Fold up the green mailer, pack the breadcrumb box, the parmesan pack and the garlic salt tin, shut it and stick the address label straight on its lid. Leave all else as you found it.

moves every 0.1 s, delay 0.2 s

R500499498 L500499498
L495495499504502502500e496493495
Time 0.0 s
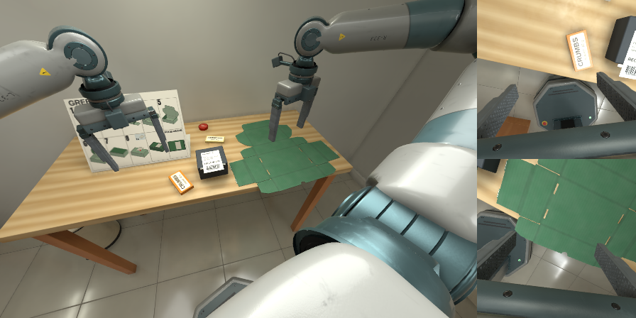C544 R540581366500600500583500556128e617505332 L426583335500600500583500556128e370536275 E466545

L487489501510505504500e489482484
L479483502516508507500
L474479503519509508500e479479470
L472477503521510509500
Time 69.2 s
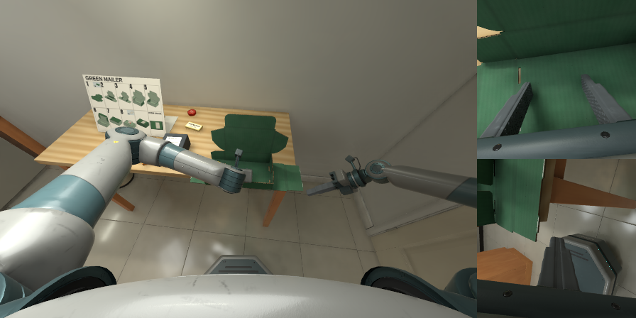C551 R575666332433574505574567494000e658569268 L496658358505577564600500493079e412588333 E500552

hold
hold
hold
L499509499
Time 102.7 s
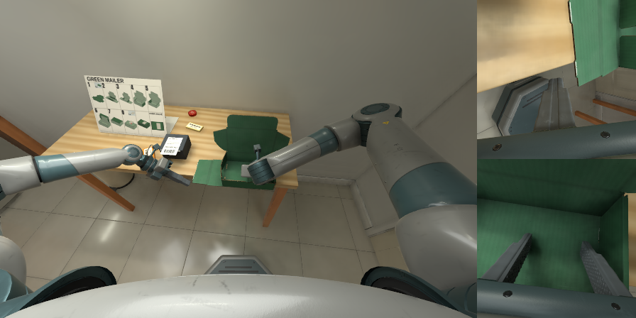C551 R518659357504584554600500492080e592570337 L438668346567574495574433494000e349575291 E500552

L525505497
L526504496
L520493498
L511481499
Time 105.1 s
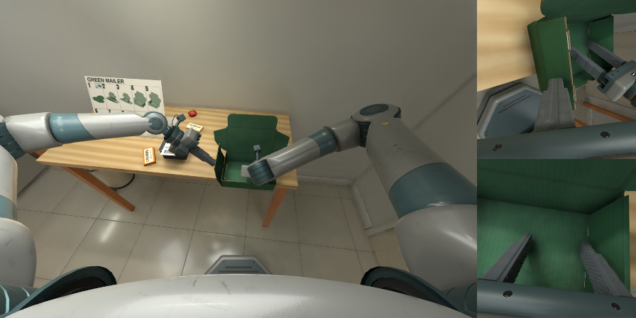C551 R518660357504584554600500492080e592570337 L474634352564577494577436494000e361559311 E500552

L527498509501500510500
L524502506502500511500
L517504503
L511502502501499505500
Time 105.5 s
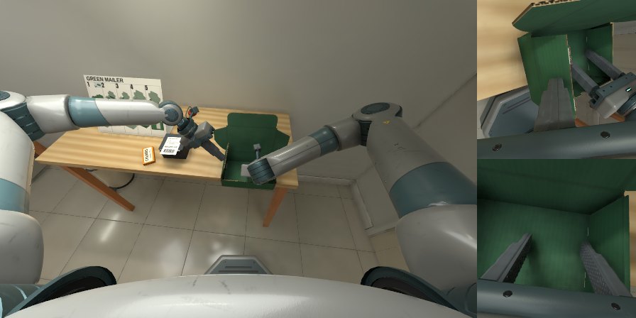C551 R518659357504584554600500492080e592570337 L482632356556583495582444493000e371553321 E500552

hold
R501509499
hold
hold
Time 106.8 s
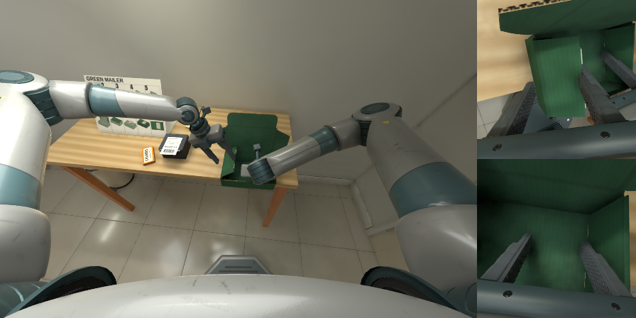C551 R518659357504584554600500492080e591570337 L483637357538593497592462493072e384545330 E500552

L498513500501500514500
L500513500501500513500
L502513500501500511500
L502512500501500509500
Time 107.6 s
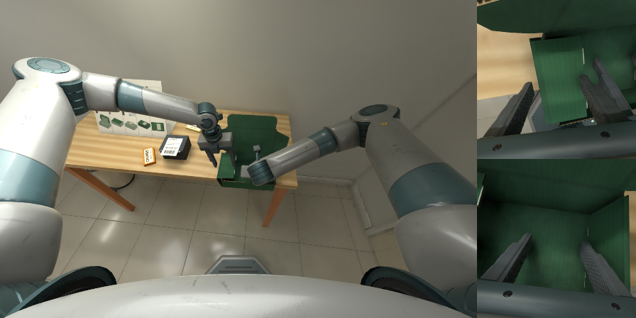C551 R518661357504584554600500492080e591571337 L483646357515599499599485493067e398544337 E500552

L507501499500500501492
L507501499
L507502499500500501496
L505503499500500502500
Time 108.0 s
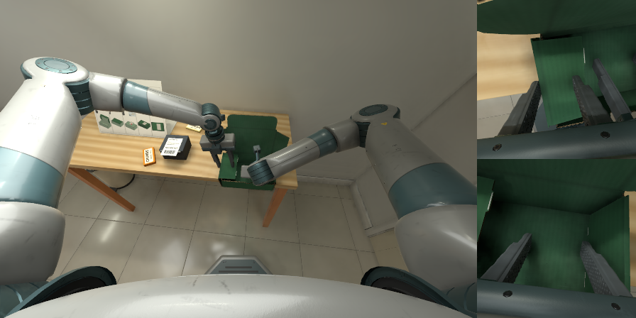C551 R518661357504584554600500492080e591571337 L484646357514599499599486492052e401544338 E500552

L504504500500500503497e514498504
L501507500501500505500
L500509500501500506496
L499510500501500507500
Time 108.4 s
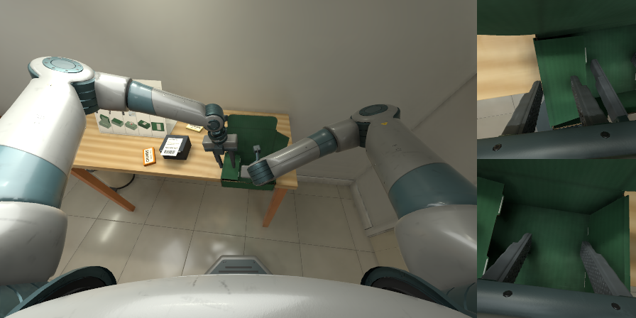C551 R518660357504584554600500492080e591571337 L486647357512599499599488492046e403544339 E500552

L499511500500500506495
L498512500500500505500
L498513500500500504492
L498513500500500503500
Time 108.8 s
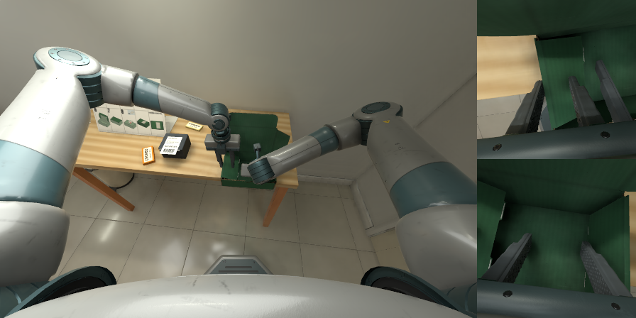C551 R518658357504584554600500492080e592570338 L485647357505600500600495492040e408541340 E500552

L499513499500500502500
L499510499
hold
L500503500500500500500
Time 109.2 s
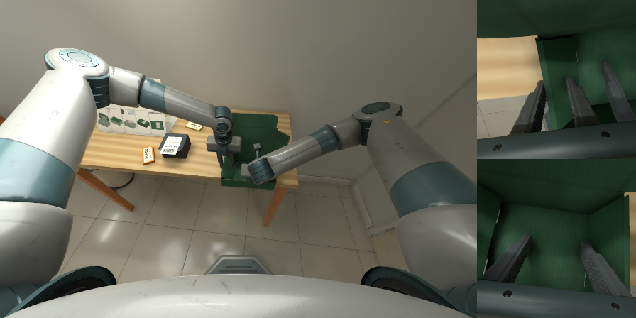C551 R518658357504584554600500492080e591570338 L484650357500600500600500492033e411542341 E500552

L500502500
hold
hold
L500507499500500500505
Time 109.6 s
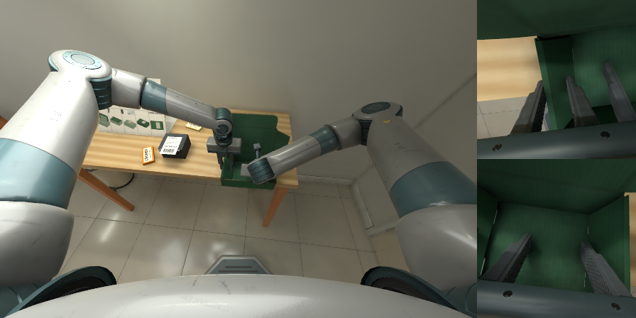C551 R518658357504584554600500492080e591570337 L484651357500600500600500492033e411542341 E500552

L501512499
L501517499500500500496
L501517499
L501516500
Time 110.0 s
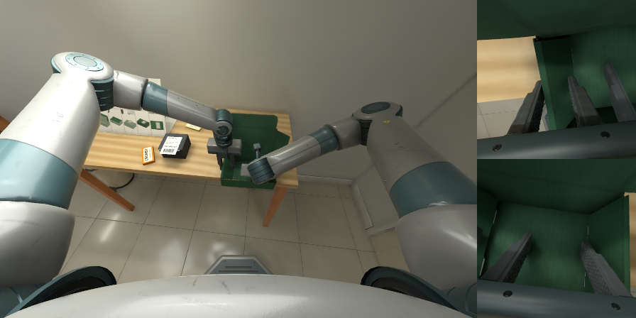C551 R518658357504584554600500492080e591570337 L484653357500600500600500492037e411543341 E500552

L501513500
L500510500
L500507499500500500493
L498506499
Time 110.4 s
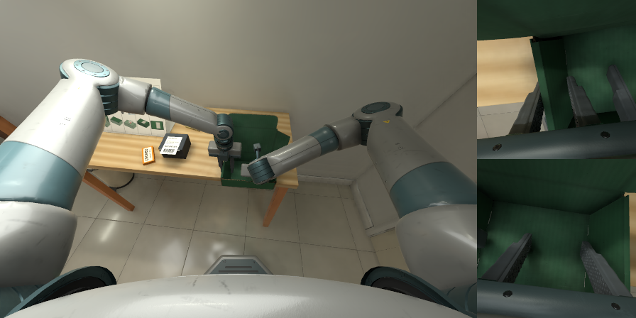C551 R518658357504584554600500492080e592570337 L484657357500600500600500492035e412547342 E500552

L498504499500500500490
L497503500
L496503500500500500490
L495502500500500501490
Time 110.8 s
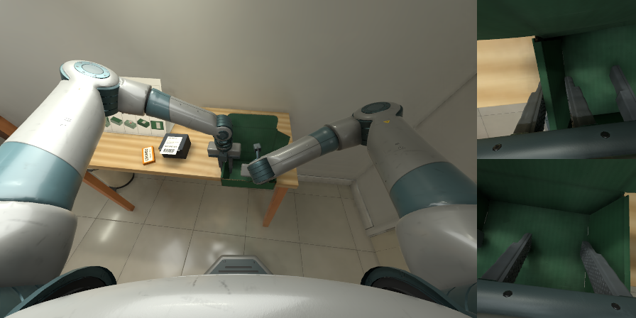C551 R518658357504584554600500492080e592570338 L483658357500600500600500492027e412547341 E500552

L494502500500500501490
L494502500500500502490
L494502500500500502490
L495502500500500502490
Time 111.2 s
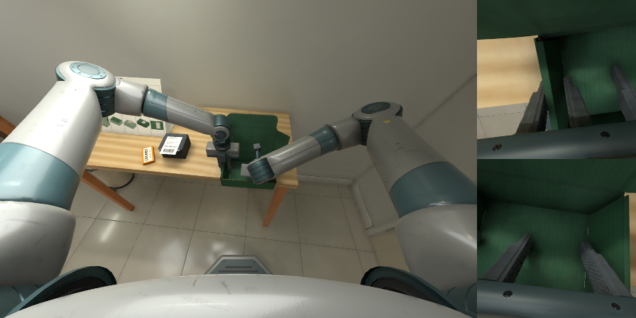C551 R518658357504584554600500492080e591570338 L483657357502600500600498492023e410548341 E500552

L495502500500500503490
L496502500500500503490
L496502500500500503490
L496502500500500503491
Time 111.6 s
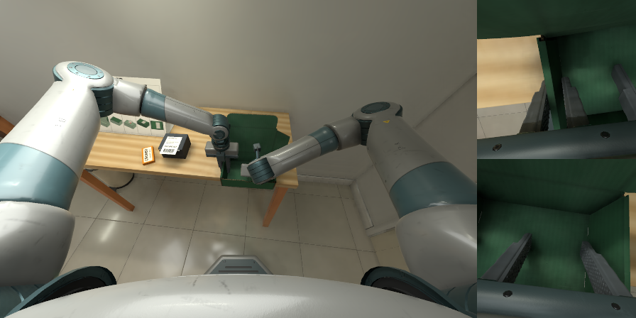C551 R518658357504584554600500492080e591570338 L482657358502600500600498492018e409548341 E500552

L497502500500500502492
L497502500500500502492
L497502500500500502492
L499502499500500502494
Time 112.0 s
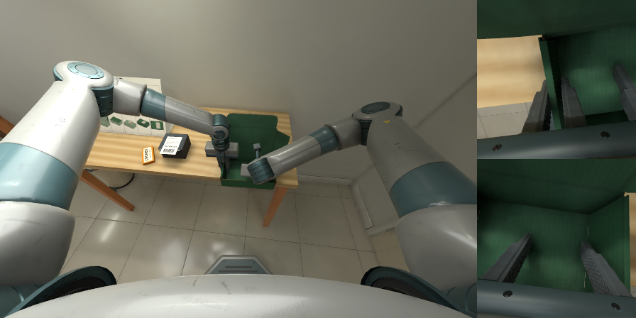C551 R518658357504584554600500492080e591570338 L481657358501600500600499492012e409547341 E500552

L499502499500500502494
L500502499500500501495
hold
hold
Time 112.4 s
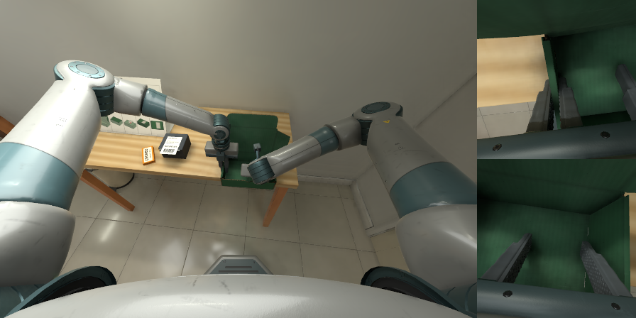C551 R518658357504584554600500492080e591570337 L481657358500600500600500492008e410547341 E500552

R501505499
R501500499 L501501499
R501496499 L501500499
R501492500 L501500501
R502491507 L501499507
R502492515 L501500514e505501501
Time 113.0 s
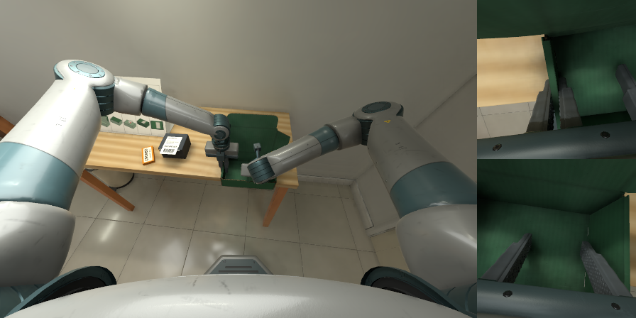C551 R518658357504585553600500492080e592569337 L481657357500600500600500492008e410547340 E500552

R502496521e504490500 L501499521
R502499524 L501499525
R503498526 L502499526
R503500525 L502500525
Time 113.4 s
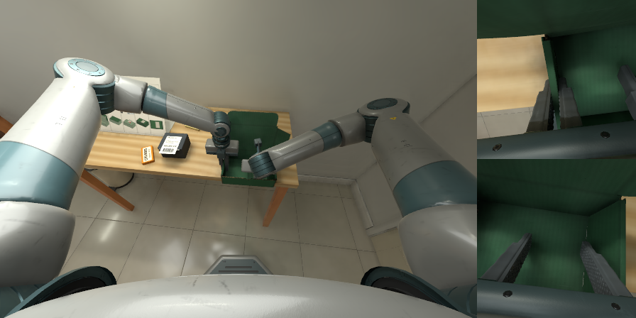C551 R518655360504585553600500492080e593566337 L481656360500600500600500492008e411545340 E500552

R503500524 L502500525
R503500524e502495500 L502500524
R502504518 L501501518
R501508510 L501502510
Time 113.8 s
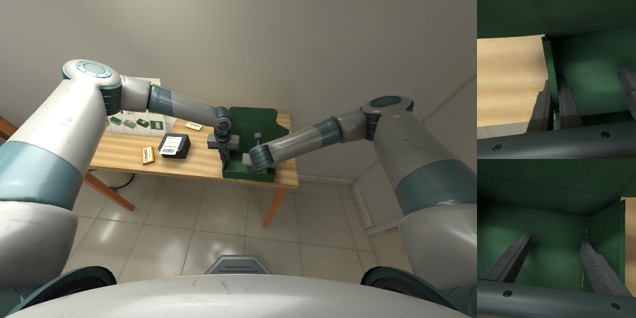C551 R519656368504585553600500492080e594565337 L482657368500600499600500492008e413547341 E500552

R500512503 L500503503
R500513500 L500503500500500500527
R500510499
L500502499
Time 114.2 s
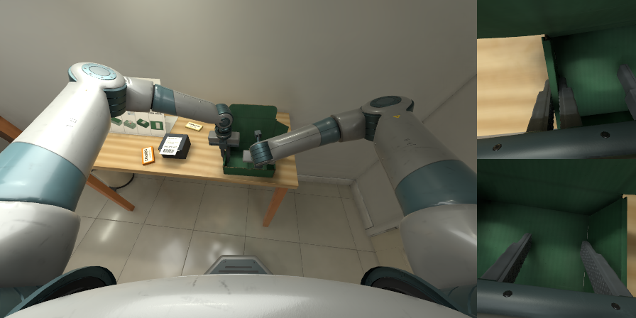C551 R520658373504585553600500492080e594566337 L482658373500600500600500492008e415549341 E500552

hold
hold
L499498500
L499496500
L500489500
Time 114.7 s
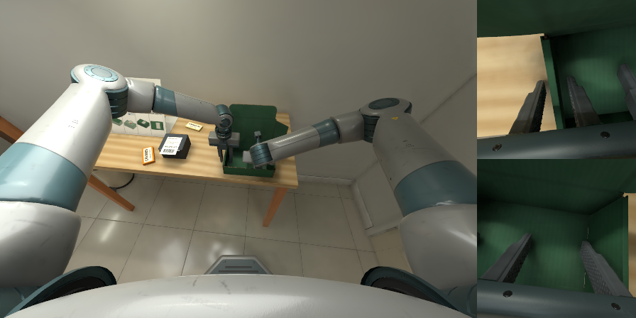C551 R520659373504584554600500492080e594567337 L482658373500600500600500492035e415550342 E500552

L502481499
L503474499
L503472499
L502478499
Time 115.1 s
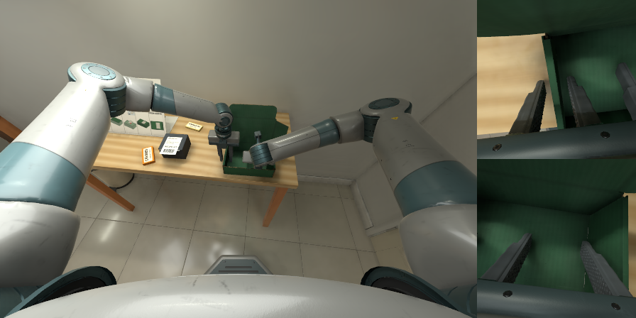C551 R520659373504584554600500492080e594566337 L482656373500600500600500492035e414548342 E500552

hold
hold
hold
hold
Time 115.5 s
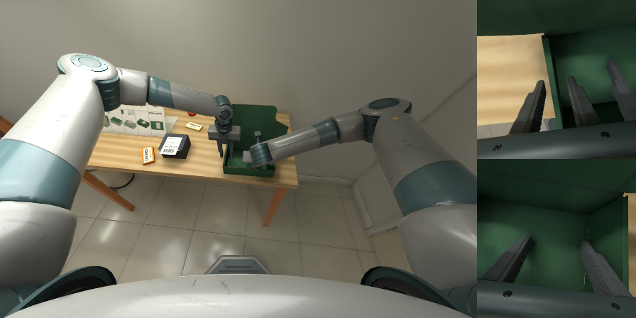C551 R520659373504584554600500492080e594567337 L483649373500600500600500492035e414544342 E500552

hold
hold
L499499501
hold
hold
L499500500
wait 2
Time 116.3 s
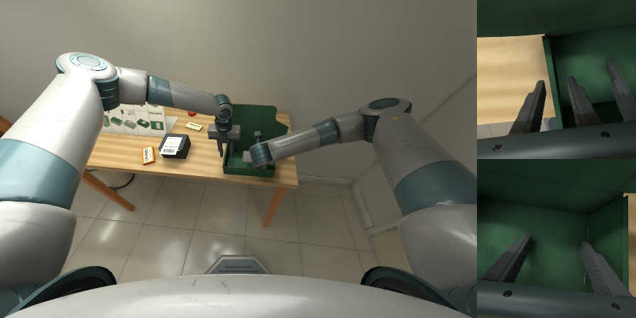C551 R520659373504584554600500492080e594566337 L483648373500600500600500492035e413544342 E500552

R500497495 L498490500
R500483491498500500500e502486501 L497480500
R500467485496500501500 L497471500
R500452483494500501500 L495467497500500500534
R500447480492500501500e510460500 L484468492
R503448481490500501470 L471469488500499500500
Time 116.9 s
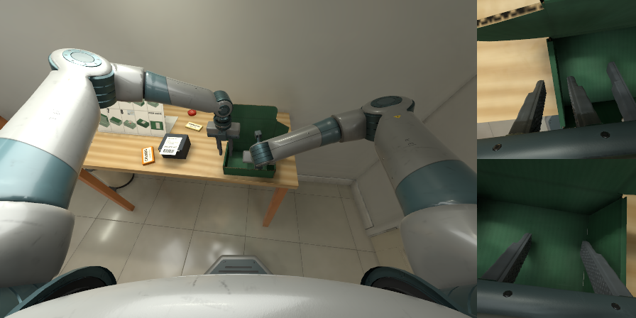C552 R520654370504585552600500492080e595561336 L482643373500600500600500492035e411540339 E500552

R515455482489500501500 L460472485
R529462483487499501500 L454472484e457480481
R540468483486499501500e546469477 L453472483500499500500
R546471484485499502500 L453472483
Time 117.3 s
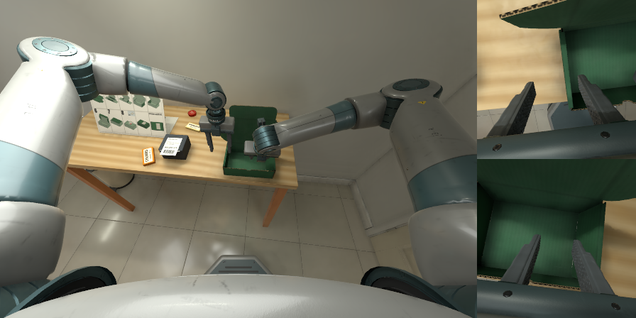C551 R522640365503590543600501492050e602551334 L474635370500600500600500493069e401534336 E500552

R548471483484499502500 L452478481e455487475
R549472484484499502500 L449484479
R552478483485499501500 L447490478
R555486483486500501500 L446492478
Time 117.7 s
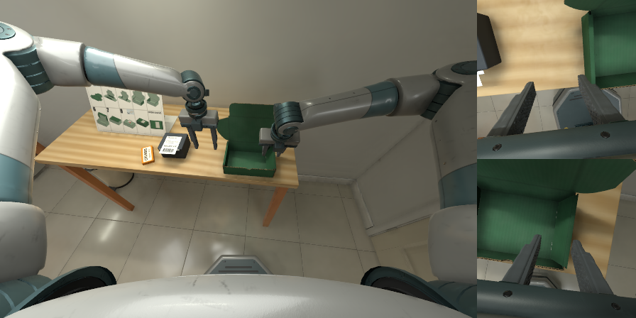C551 R534629361501595531600501493050e614541328 L461625366500600501600500493069e389527330 E500552

R558492482486500500500 L447492478e456498467
R559494482486500500500 L447491479
R559495482487500500500e535499465 L447491479
R556495483488500500500 L450492480
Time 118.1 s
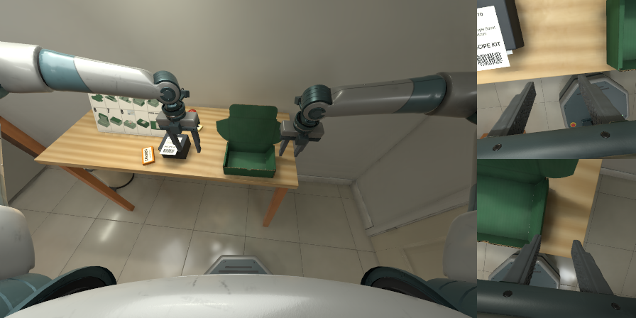C551 R550625356500599515600501494050e628538317 L445623359500600500600500493069e375527320 E500552

R540496488491500500500 L463494485
R524498492
hold
hold
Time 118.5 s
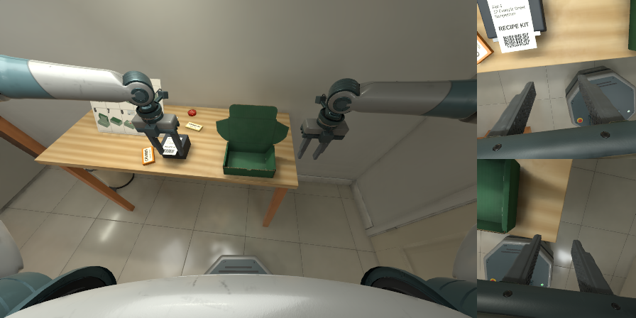C551 R569624351499600502600501494050e640539305 L429621353500600500600500493069e361527308 E500552

hold
L500499498
hold
hold
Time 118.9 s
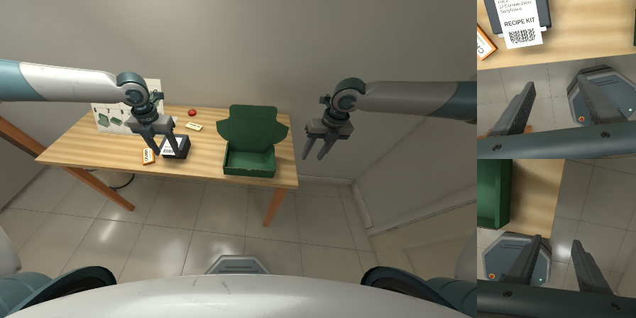C551 R570624351499600500600501494050e640539305 L427621353500600500600500493069e360527307 E500552

L500499498
R500499499 L500499498
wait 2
B503500500
L500499498 B511500500
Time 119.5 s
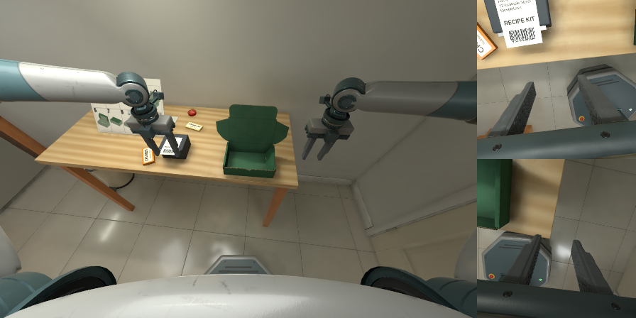C551 R570624351499600500600501494050e640539305 L427621352500600500600500493069e360527307 E500552

B523500500
B535500500
B544500500
B549500500
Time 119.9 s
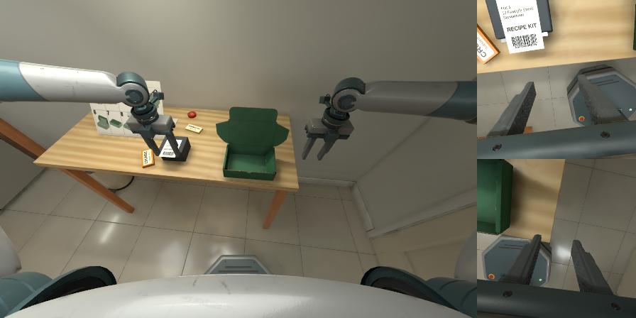C551 R570623352499600501600501494050e640539305 L427621353500600501600500493069e360527308 E500552

B549500500
B544500500
B536500499
B526500499
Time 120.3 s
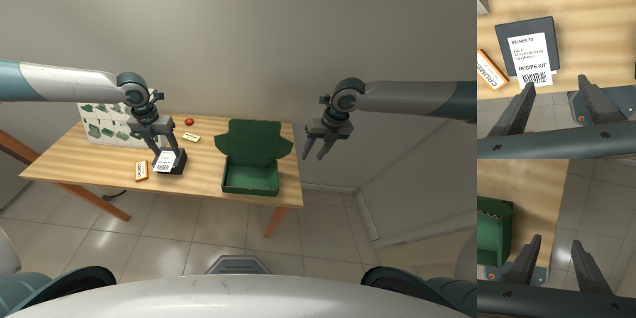C552 R570624350499600500600501494050e640539302 L427621352500600500600500493069e360527304 E500552

R500498496 B513500500
hold
hold
hold
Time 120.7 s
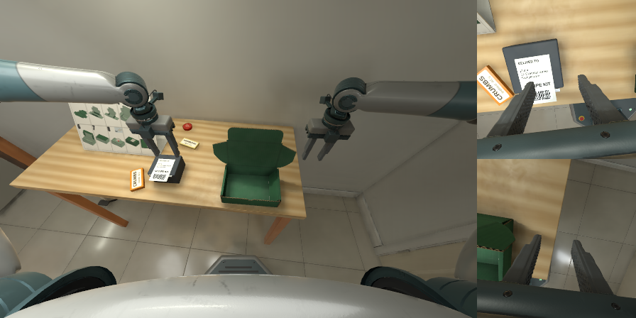C552 R570624350499600500600501494050e640538303 L427621351500600500600500493069e360526305 E500552

hold
hold
hold
hold
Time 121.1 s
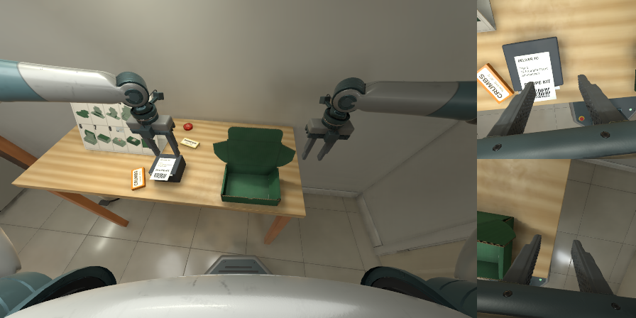C551 R570624351499600500600501494050e640539305 L427621353500600500600500493069e360527308 E500552

hold
R492504481500500500516
R483509465500501500500
R476514451500501499500
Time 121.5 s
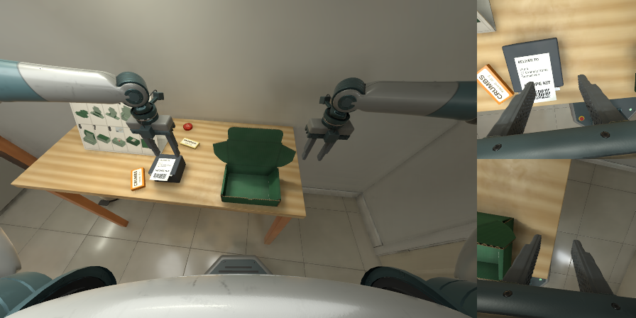C551 R570624350499600500600501494050e640539305 L427621352500600500600500493069e360527307 E500552

R472514448
R464515460e482506521
R455517476
R447519490
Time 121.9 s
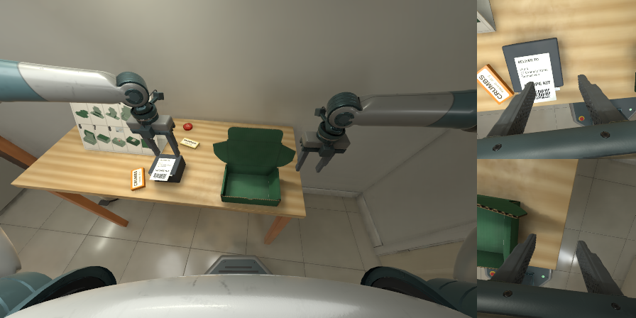C551 R562628336501600501600499493066e639541307 L427621352500600500600500493069e360527307 E500552

R443521498
R442521500
R445520500
R459514499e462510528
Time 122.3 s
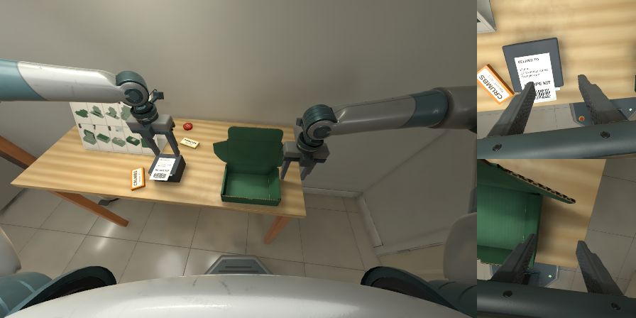C551 R548633334501600500600499493066e629543317 L427621352500600500600500493069e360526307 E500552

Le502500502
hold
hold
hold
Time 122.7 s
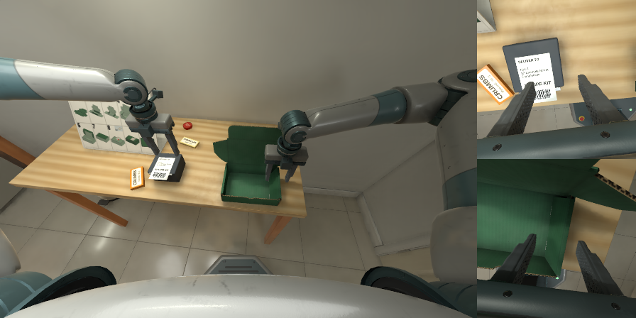C551 R535637334501600500600499493066e616545327 L428620352500600500600500493069e361526307 E500552

hold
hold
hold
hold
hold
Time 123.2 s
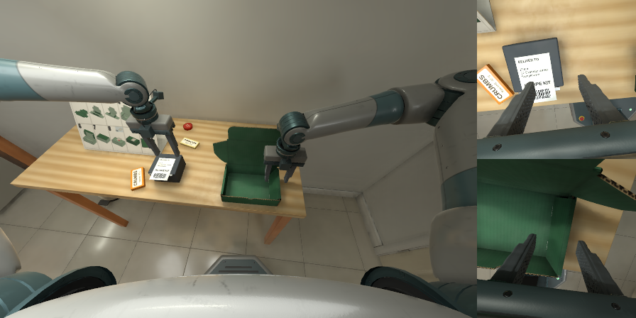C551 R535638334500600500600500493066e616546327 L428621352500600500600500493069e360526307 E500552

hold
R502514498500500500483
R502528497
R502536497
R501535498
R501531499
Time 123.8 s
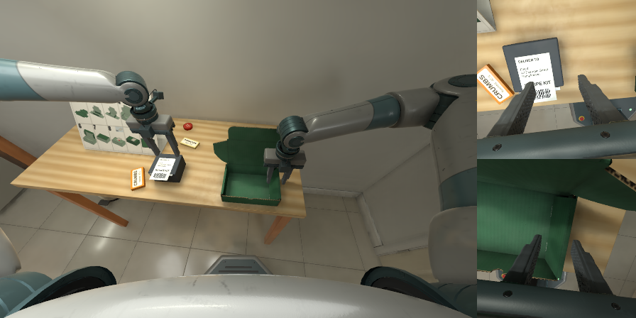C551 R535643333500600500600499493049e616548327 L428621352500600500600500493069e360526307 E500552

R501529499
R501527499
R500526499501500500487
R500519500
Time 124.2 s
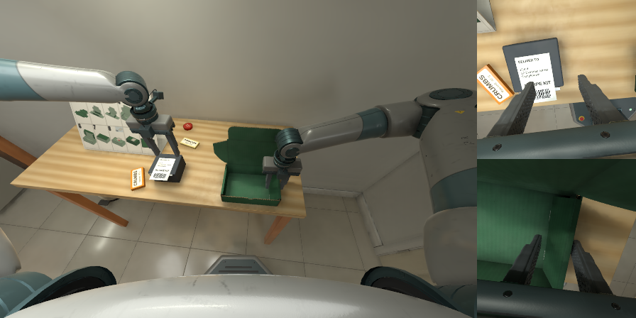C551 R536653333501600500600499493049e615555328 L428621352500600500600500493069e360526307 E500552

R499511499501500500479
R500504500
R502501499500500500493
R504499499
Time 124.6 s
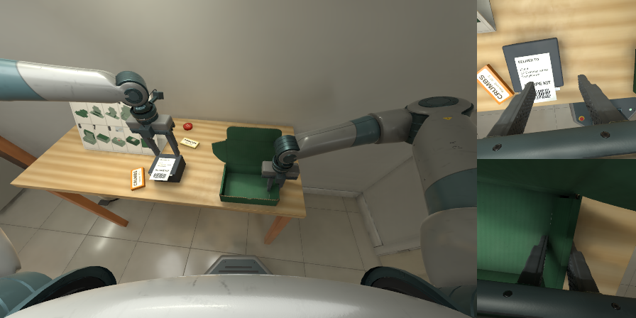C551 R535659333501600500600499493028e614560328 L427621352500600500600500493069e360526307 E500552

R505499499500500500492
R506498499
R506498499
hold
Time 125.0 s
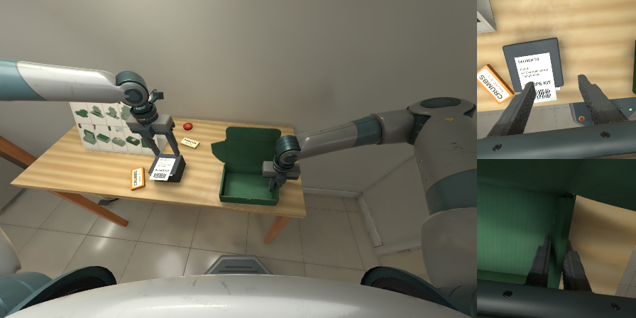C551 R536659333500600500600500493016e615560327 L428621352500600500600500493069e360526307 E500552

hold
hold
R501499499500500500492
R501499499500500500492
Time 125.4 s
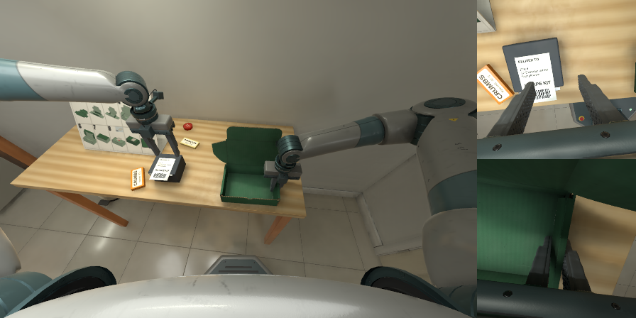C551 R537658333500600500600500493016e616560326 L428621352500600500600500493069e360526307 E500552

R501499499500500500495
R500499499500500500495
hold
hold
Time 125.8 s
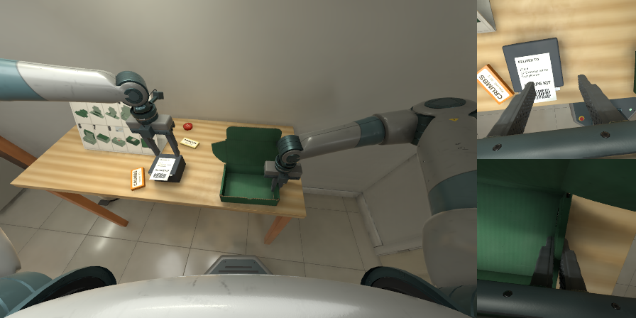C551 R538658333500600500600500493009e616560326 L427621352500600500600500493069e360526307 E500552

R501499499
hold
hold
hold
hold
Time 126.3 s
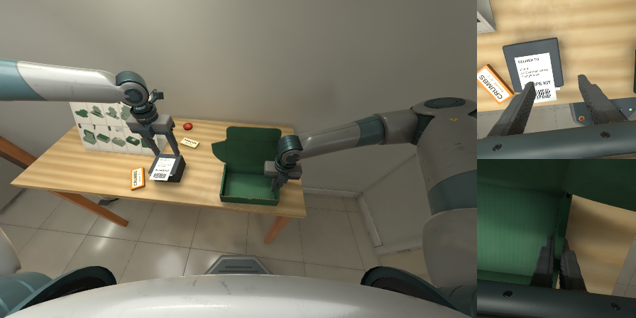C551 R538658333500600500600500493009e616560326 L428621352500600500600500493069e360526307 E500552

R500500499
R500501499
R500503499
R501504499
R501505498
R501507498
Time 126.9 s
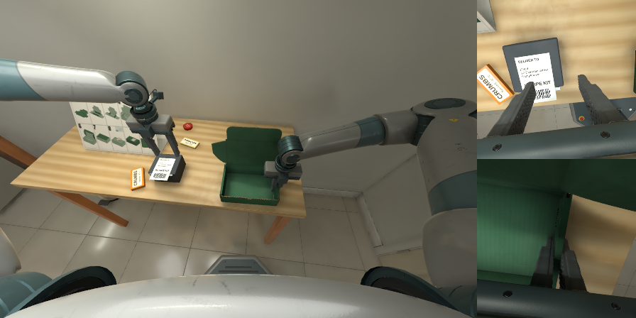C551 R538659333500600500600500493009e616560326 L428621352500600500600500493069e360526307 E500552

hold
hold
hold
hold
hold
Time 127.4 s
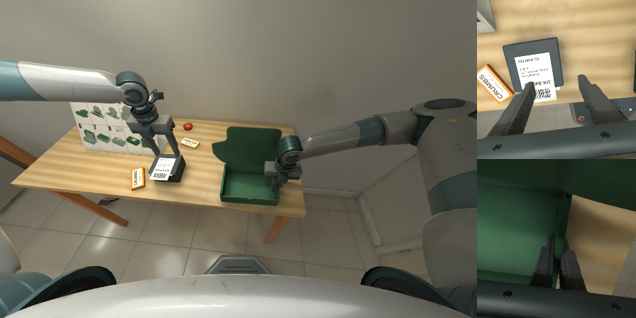C551 R538659334500600501600500493009e617560327 L428621353500600500600500493069e361526308 E500552

R501506498500500500515
R501504498
R501503499500500500497
R500497499500500500492
